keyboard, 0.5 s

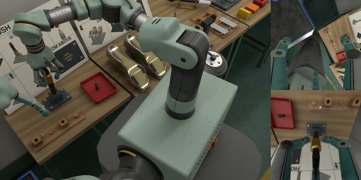R -333 755 664, 0 100 0, -97 0 -23, 41, tips 0 -29 146, 25 15 147, -25 14 146. L -324 587 376, 1 100 0, -68 0 73, 142, tips 0 82 147, 71 -41 147, -71 -41 146. Base. Camera 895, -1 78 62, 100 1 0

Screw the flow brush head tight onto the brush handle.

R> a1 q23
